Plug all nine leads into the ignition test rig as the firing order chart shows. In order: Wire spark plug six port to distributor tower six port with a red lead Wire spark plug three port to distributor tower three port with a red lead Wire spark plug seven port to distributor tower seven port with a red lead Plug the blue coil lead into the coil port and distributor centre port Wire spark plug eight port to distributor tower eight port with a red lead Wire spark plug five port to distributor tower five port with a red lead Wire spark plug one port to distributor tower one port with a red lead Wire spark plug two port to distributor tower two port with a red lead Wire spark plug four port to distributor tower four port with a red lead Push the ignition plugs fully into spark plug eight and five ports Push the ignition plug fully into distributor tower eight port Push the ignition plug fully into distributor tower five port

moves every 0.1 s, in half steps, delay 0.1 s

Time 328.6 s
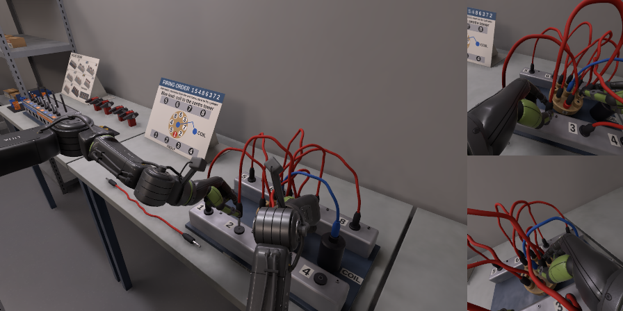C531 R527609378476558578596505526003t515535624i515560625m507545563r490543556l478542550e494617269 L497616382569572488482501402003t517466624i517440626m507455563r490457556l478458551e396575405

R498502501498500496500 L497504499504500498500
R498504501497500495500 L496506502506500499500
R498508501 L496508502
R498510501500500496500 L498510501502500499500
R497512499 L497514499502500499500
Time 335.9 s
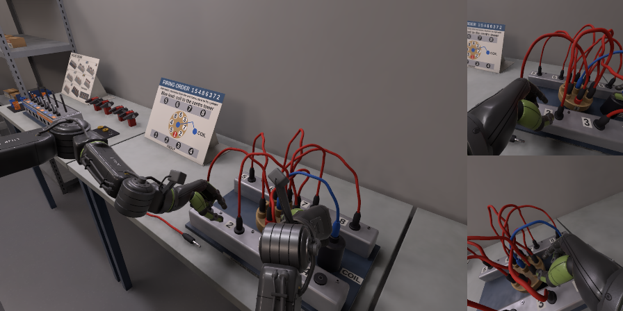C531 R530607366479562576597500526013t515527624i515566625m506543572r490541563l479539559e495614258 L486618383568573496481512402013t515473624i515433626m507456570r490459564l478461557e391578408

R494446452490496494500r500500502 L445476507506502513500m500500502r500500501l501500502
R481448447487494491500 L434478506506504517500m500500502r500501501e469468520
R467448447483492488500m500500501 L419480509508506521500m500500502e459462525
R456450451480492486500r500499501e507474483 L410484513510506524500m499500502r500501501e452464524
R444462463474490484500e513454485 L409488518511506526500e446466522
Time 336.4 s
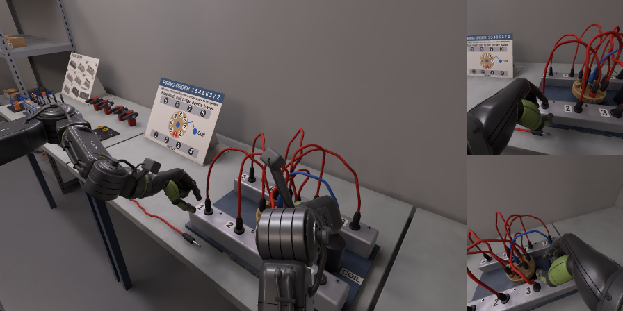C531 R526594352481572567595496531013t515527624i515566625m506543574r490541565l479539559e499602249 L468612385556583499476515404013t515473624i516434626m507457573r490459566l479461560e382570414

R437476480473490482500 L411492524509508527500e442468522
R433494500471488483500 L414500529510508529500m500500501e442470518
R429506515471488481500 L417502534511508528500
R424512522471488481500 L415502535511506528500
R422514523471488481500 L415502535510506529500
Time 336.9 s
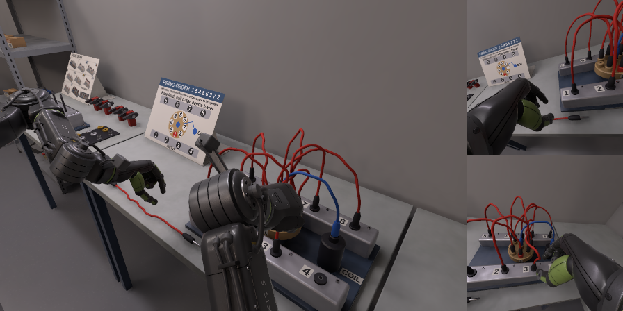C531 R509592349490589544590489542013t515527624i515566625m506543574r490540566l479539559e504595254 L444612393534594504465517408013t515473624i516434626m506457574r490460566l479461560e366562420

R425516524471488481500e513488585 L417506534510508529500e434478506
R427518527470488479500e515472584 L419508535511508528500
R430522535470488479500e511462590 L425512542511508528500
R434524543471488481500e504460598 L429520551511506530500
R439526552471488481500e497456602 L433524558511506528500
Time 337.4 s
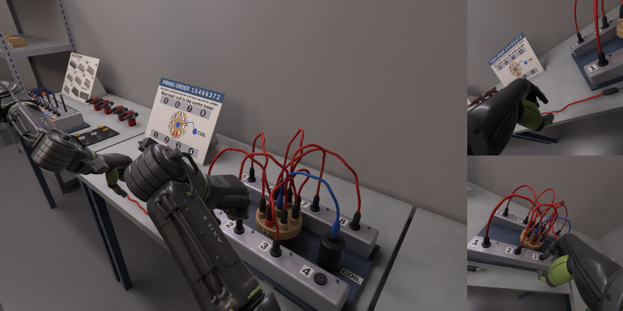C531 R488599358506599514581487557013t515527624i515566625m506543574r490540566l479539559e507588282 L419616406505599514454515413013t515473624i516434626m506457574r490460566l479461560e344558421

R441528556471488481500e487454605 L435526563511508528500
R439530557471488481500e478442605 L435526563511508528500
R438530555471488481500e470436602 L433524564512506530500
R442530551472488480500e460444595 L437524562511506528500
R445530547475490481500e453452590 L443522561511506526500
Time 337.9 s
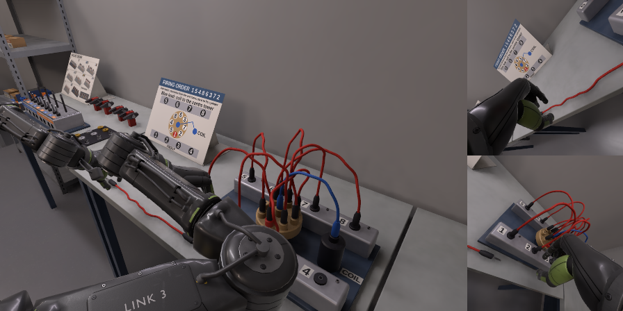C531 R474606371523597490573490568013t515527624i515566625m506543574r490540566l479539559e503575306 L402623422482596524445510417013t515473624i516434626m506457574r490460566l479461560e330559420

R451530546477490485500e449456578 L454524561509506522500
R460530545480492487500e447458569 L463524561510506520500
R466526544483494488500e445456561 L471524559509506518500
R468526543484492490500e446474553 L475526557508504516500
R468524545487492491500e442496553 L476524559508504516500
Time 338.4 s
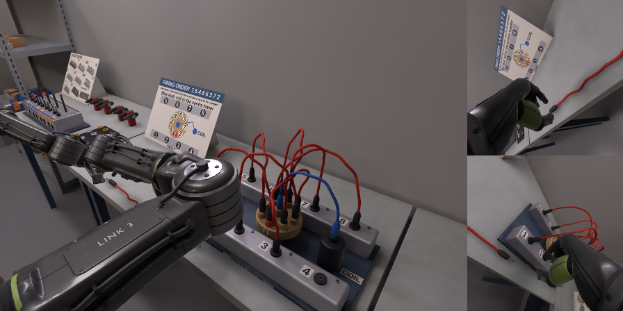C531 R462615385539588472565495575013t515527624i515566625m506543574r490540566l479539559e485561330 L390631442464587533439505421013t515473624i516434626m506457574r490460566l479461560e320562417

R468526545486494489500 L474524560508504516500
R469524542486494489500e445526543 L474524555507504514500
R471520537487494491500e449536536 L477522549506504513500e493522499
R479514526490494494500e463532525 L482514536504504509500e495522498
R487508515496496496500e475522517 L491508522504502507500
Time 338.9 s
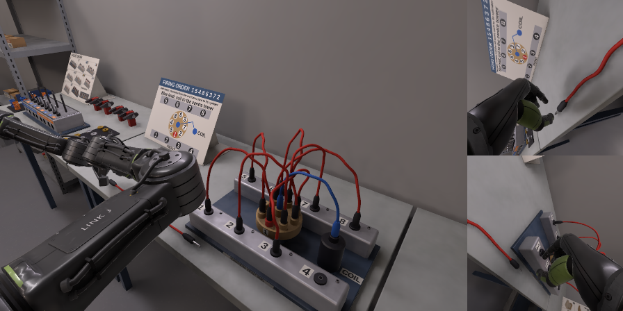C531 R455621396548580463562500579013t515527624i515566625m506543574r490540566l479539559e472566340 L383637456455580539436501423013t515473624i516434626m506457574r490460566l479461560e319565417

R494504505 L497502508
hold
L501496497
hold
hold
hold
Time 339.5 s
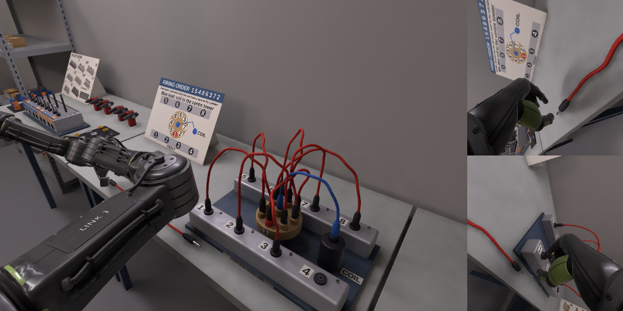C531 R454622397549579463561500580013t515527624i515566625m506543574r490540566l479539559e469569342 L382638459453579540435500424013t515473624i516434626m506457574r490460566l479461560e319566417

R503500496 L503498496
R504500494 L504496496
hold
hold
hold
L500508496
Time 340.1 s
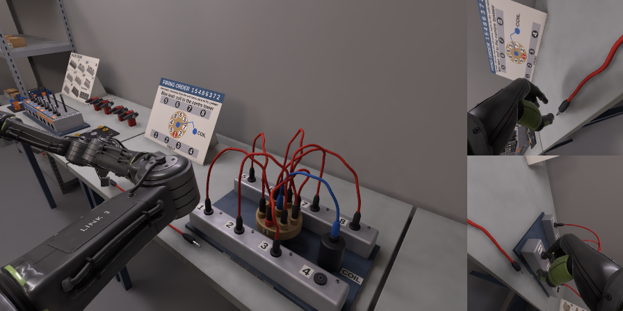C531 R454622397549579463561500580013t515527624i515566625m506543574r490540566l479539559e470569342 L383637459453579540435500424013t515473624i516434626m506457574r490460566l479461560e320566417

R501498497 L501520493
L501530493
L500536496
L501536497
L501530497t500495500i500505500
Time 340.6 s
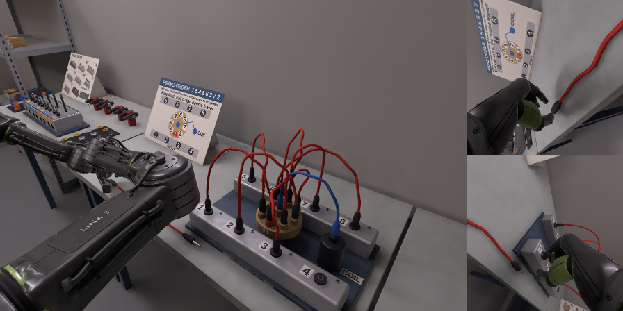C531 R455622397549579463561500580013t515527624i515566625m506543574r490540566l479539559e470569342 L383645458453579540435500424013t515473624i516434626m506457574r490460566l479461560e322570418

L500518496
L498506496t500495500i500505500
Lt501495500i501506500
L496504497t501495500i501507500
Lt500495500i501509499
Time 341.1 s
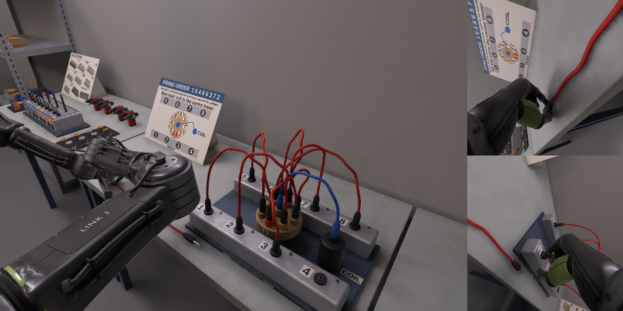C531 R455622397549579463561500580013t515527624i515566625m506543574r490540566l479539559e470569342 L383648458453579541435501424005t515467625i515437626m506457574r490460566l479461560e323571419

L498502496t501492498i502512497
L499492494t503476490i505527488m500500497r500500498l500500498
L501480493t506461479i509541476r500500497
L504470494t506459477i509541475m500500497l501500497
R500496496500500500500 L505470491t505466483i506533482m500500497r500500497
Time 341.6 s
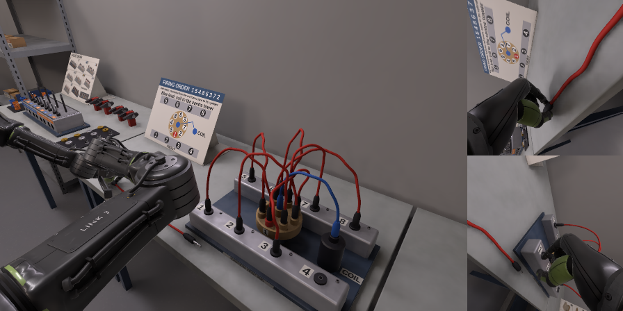C531 R454622397549579463561500580013t515527624i515566625m506543574r490540566l479539559e470569342 L383646458453579540435500424002t515466624i516441626m506457572r490460564l479461558e322570418

L504480494t504474489i505526488m500500497r500500497l501499497
Lt503479492i504522491m500500497
Li504522491m500500497r500500497l500500498
Lm500500497r500499497l500500498
hold
